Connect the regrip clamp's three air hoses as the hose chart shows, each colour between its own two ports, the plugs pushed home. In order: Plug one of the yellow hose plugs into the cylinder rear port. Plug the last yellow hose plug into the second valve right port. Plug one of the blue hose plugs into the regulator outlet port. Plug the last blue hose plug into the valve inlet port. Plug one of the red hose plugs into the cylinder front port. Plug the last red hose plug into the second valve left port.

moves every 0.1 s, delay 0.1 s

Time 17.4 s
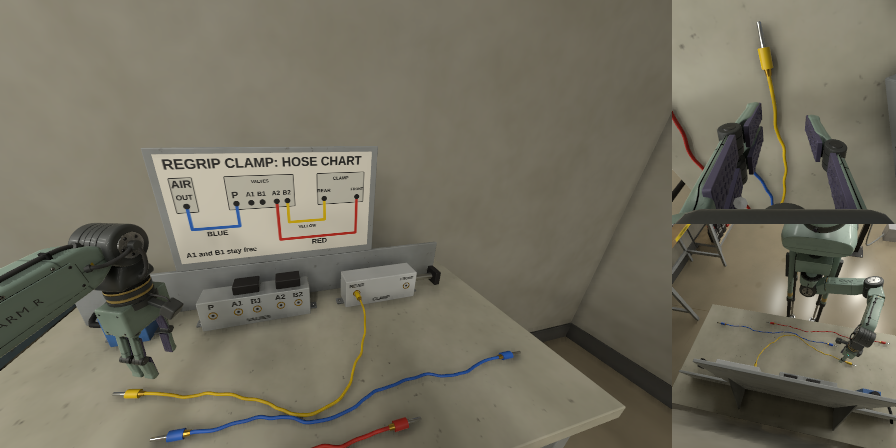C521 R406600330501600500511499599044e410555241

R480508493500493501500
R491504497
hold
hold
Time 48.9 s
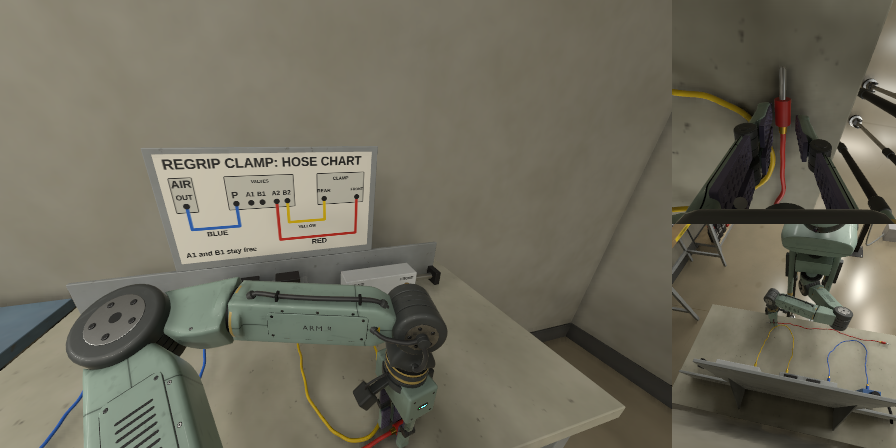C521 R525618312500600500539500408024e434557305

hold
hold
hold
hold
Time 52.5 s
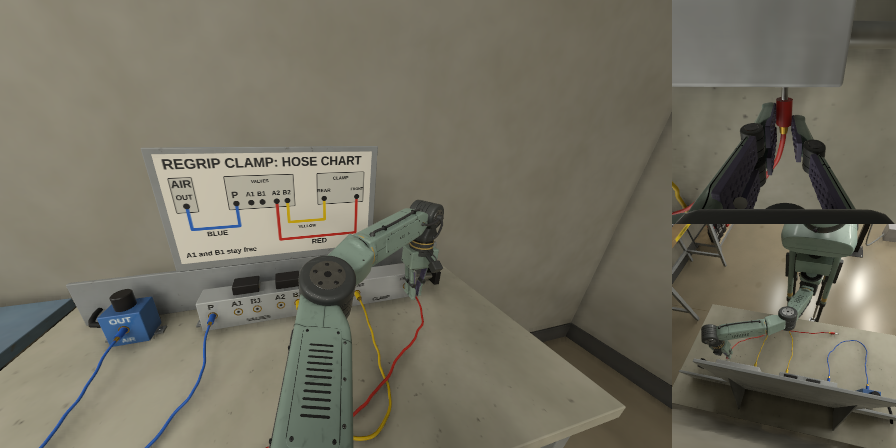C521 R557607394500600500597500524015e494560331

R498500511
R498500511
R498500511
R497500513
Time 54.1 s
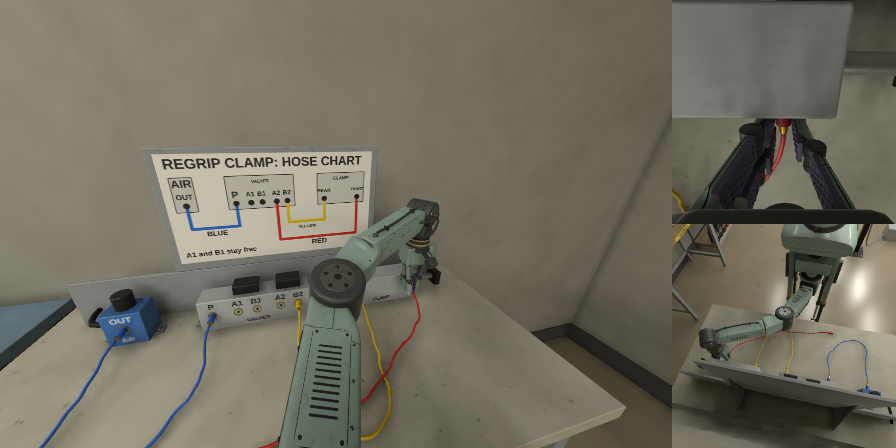C521 R557607398500600500597500524019e498562331

hold
R499498498499500499515
R500486491e494489497
R499474482500499500500
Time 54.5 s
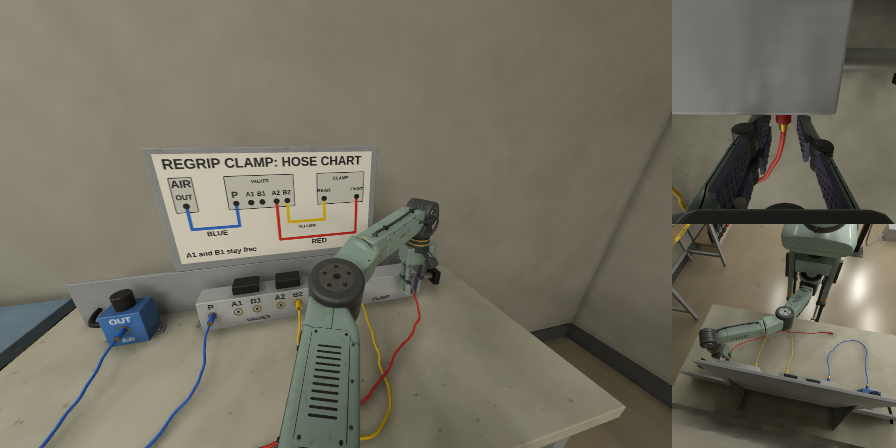C521 R556606398500600500597500524028e498562331

R494472466501494500500
R485480453500487500500e453479490
R475490448499483500500e445480485
R467496449499482500500e443486483
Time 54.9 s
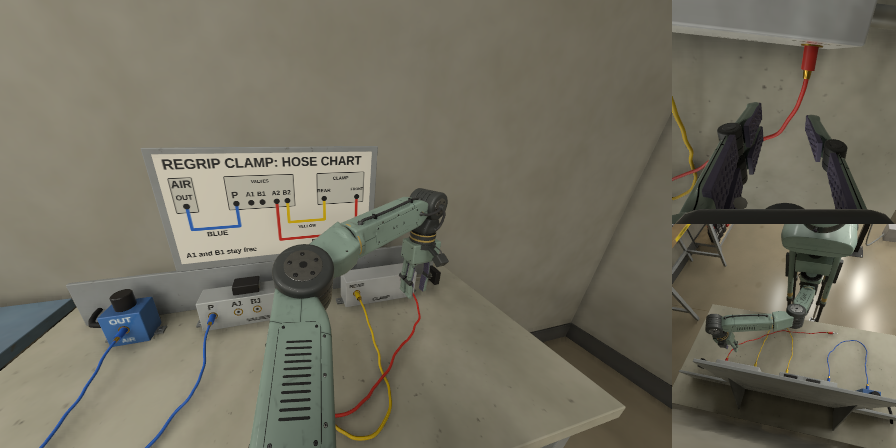C521 R553596382500600501593499536044e485553328

R460498453498481500500e443499484
R454499457498481500500e444502481
R451500460498481500500e445498474
R450500463499481500500e448494468
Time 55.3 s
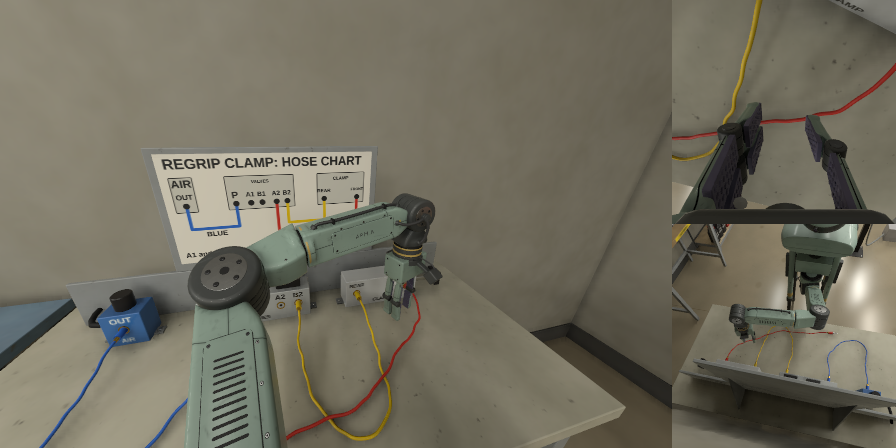C521 R535596362500600501580499560044e460550320

R449500464499481500500
R449501463498481500500e452510467
R449502464498481500500e453516465
R448502465498481500500
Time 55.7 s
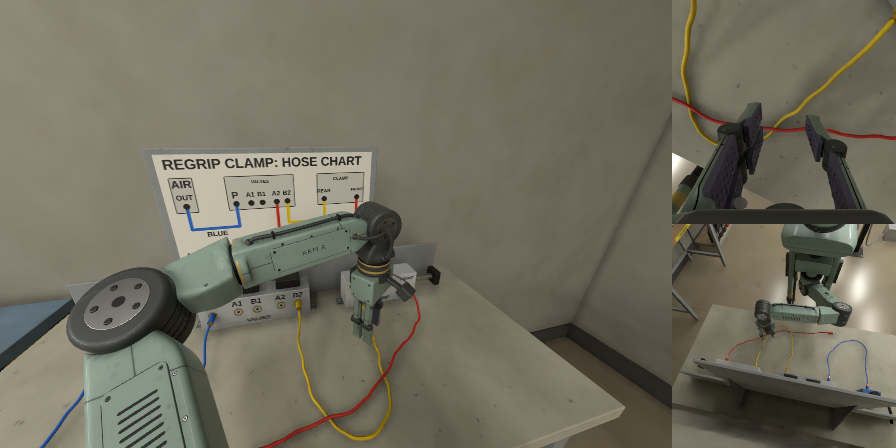C521 R514596346501600501560499580044e438550305

R448500464499481500500
R449500464499481501500
R450500464498481501500e468503443
R450500464498481500500e474498435
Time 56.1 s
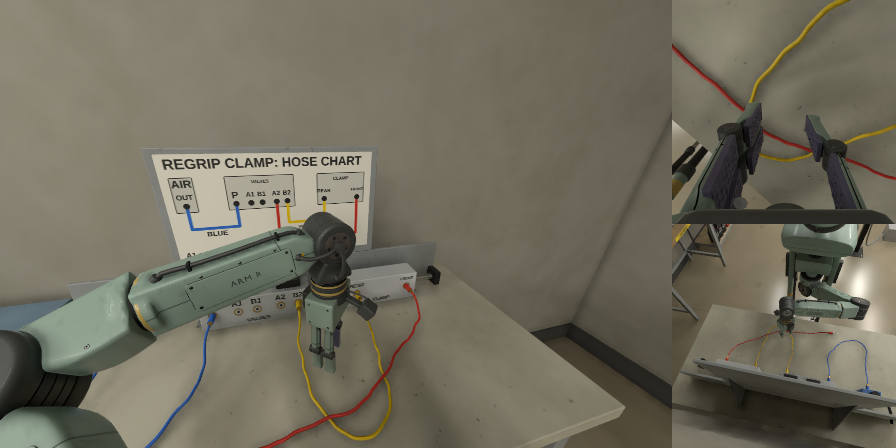C521 R492597331500600501536499593044e420554285

R449500464499481500500e477501430
R449499464499481500500e482508432
R450500465499481500500e487513435
R450501465499482501500e495506429
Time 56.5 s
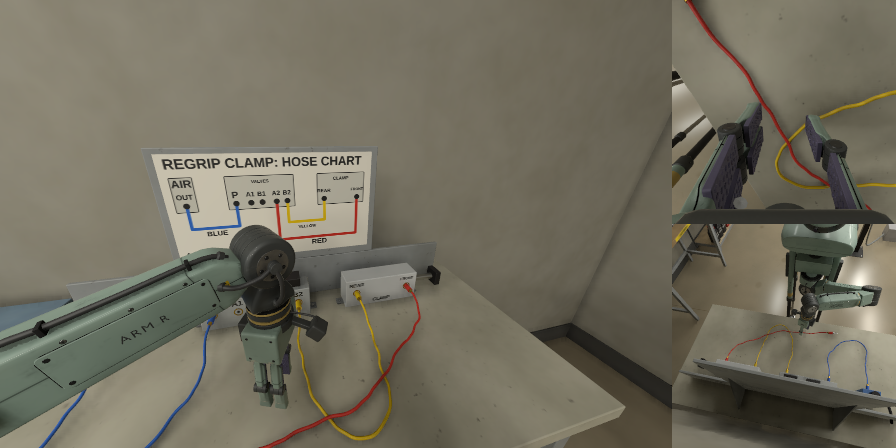C521 R471596316501600501509499600044e410556256

R449503463499481501500e504501424
R450506464499481500500e509504427
R454509468499483500500e512507437
R459512471499485501500e517501445
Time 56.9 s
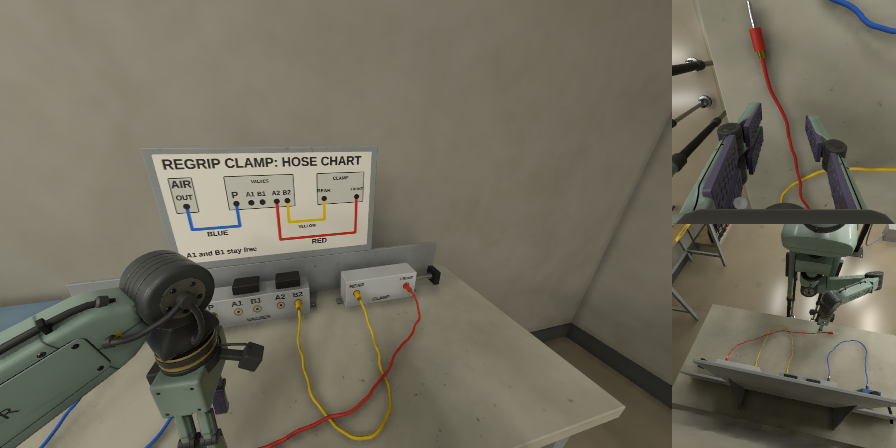C521 R450598300501600500482500598044e410559225

R467512476500488501500e519496455
R475510482500491501500e515498468
R486506491500495500500e507502485
Re502501496
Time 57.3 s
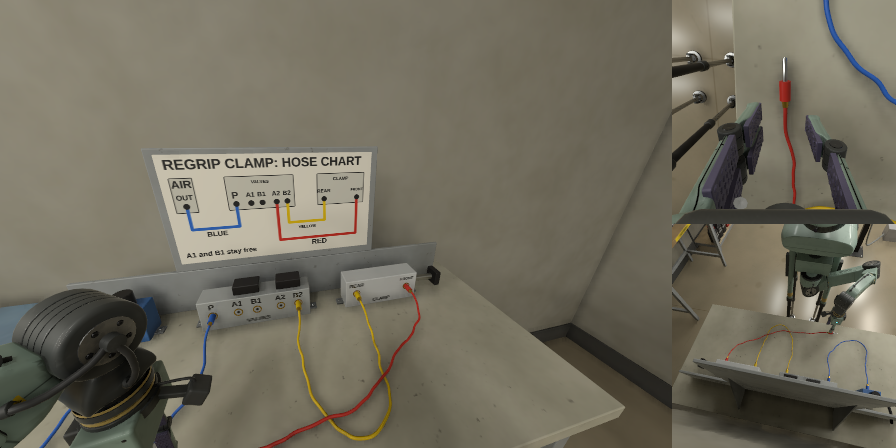C521 R438603291500600500466500594044e417559205

hold
hold
hold
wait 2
R500500501
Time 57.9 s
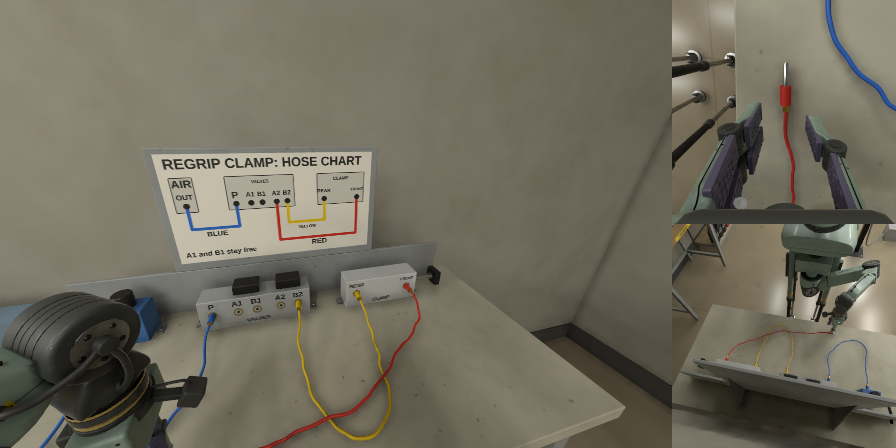C521 R437603291500600500466500594044e418560204

hold
hold
hold
R499513500500500500484
R499525501
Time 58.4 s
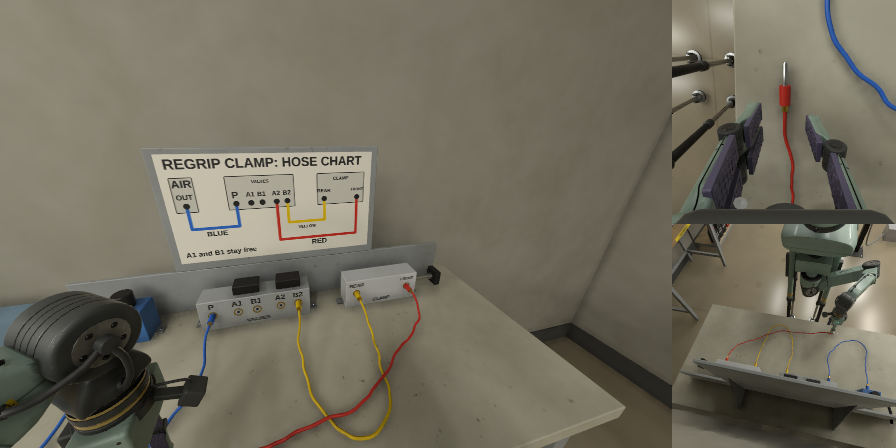C521 R437603291500600500466500594044e418559205

R500529501
R500525501
R500521501
R500515501
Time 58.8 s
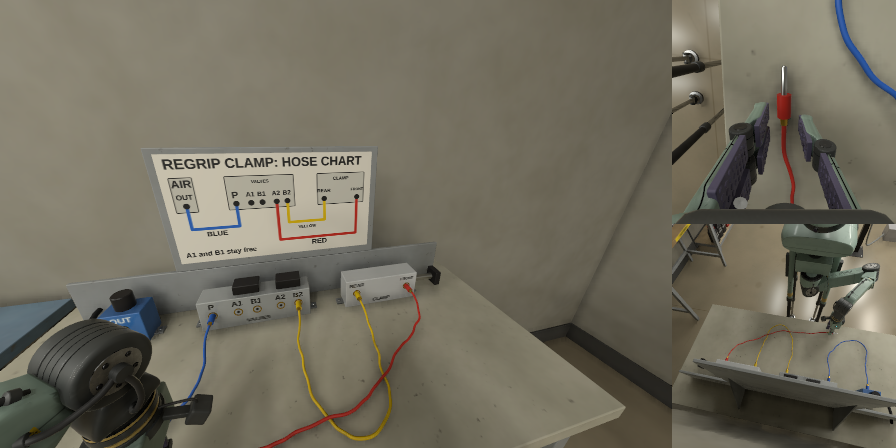C521 R437614292500600500466500594028e416565204

R500508500
hold
hold
R500500500500500500472
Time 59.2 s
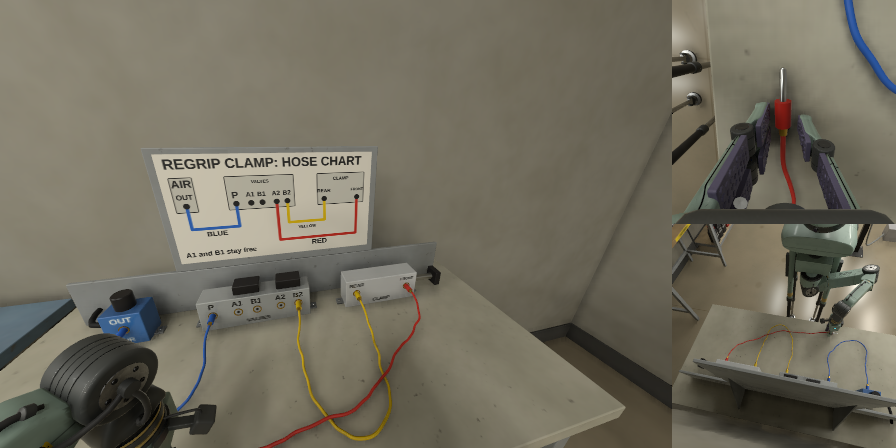C521 R437618292500600500466500594028e416567204

hold
hold
hold
hold
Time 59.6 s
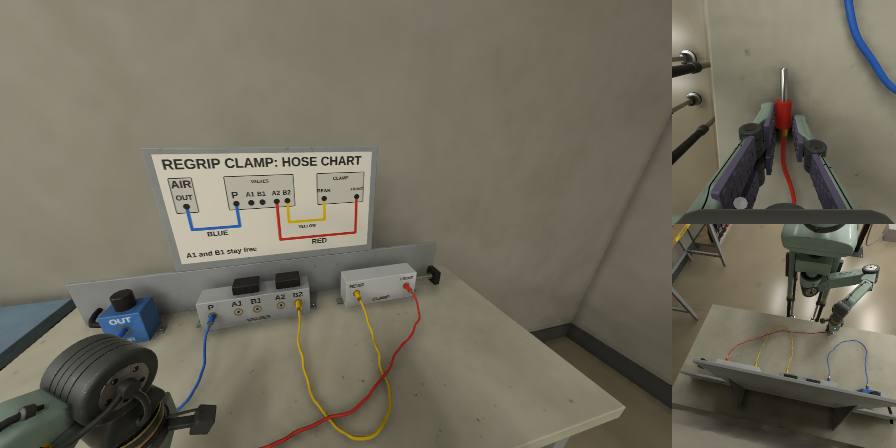C521 R437618292500600500466500594016e416567204

hold
hold
hold
R501483503500501500500
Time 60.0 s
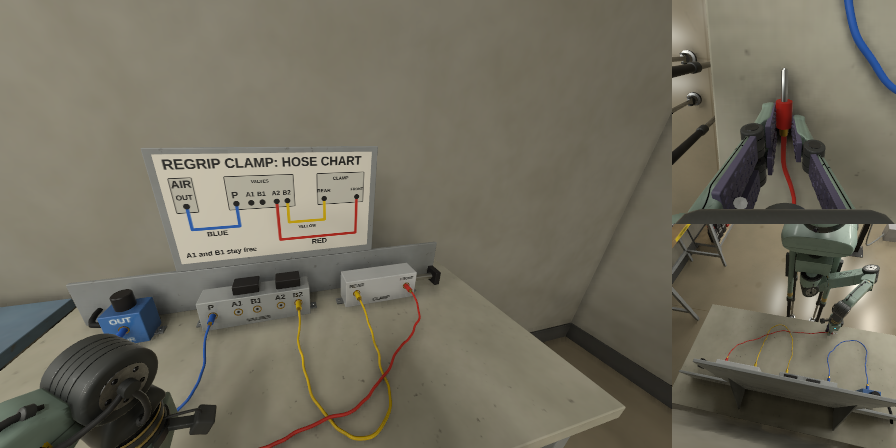C521 R437618292500600500466500594015e416567204

R503466507500505500500e501480510
R507459513500514500500e497480521
R510463520500523500500e492486531
R513473530499528500500
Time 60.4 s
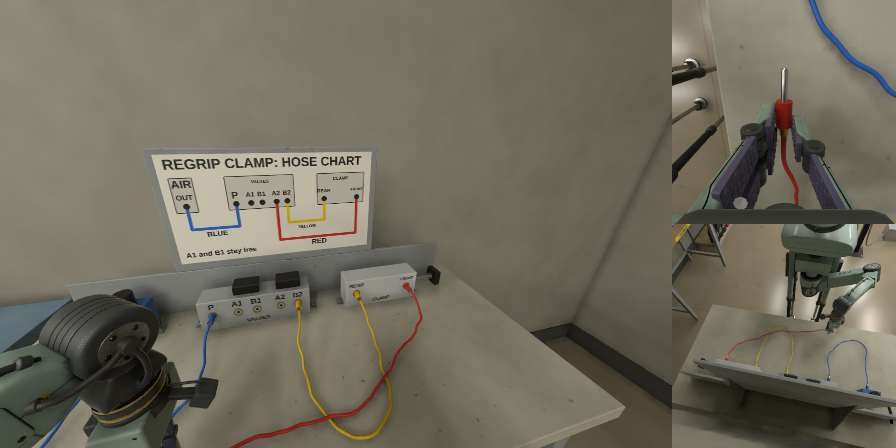C521 R439605296500600500479500598015e415561208

R516484538499530500500
R518492543500530500500
R519497543501529500500
R519500543501529500500
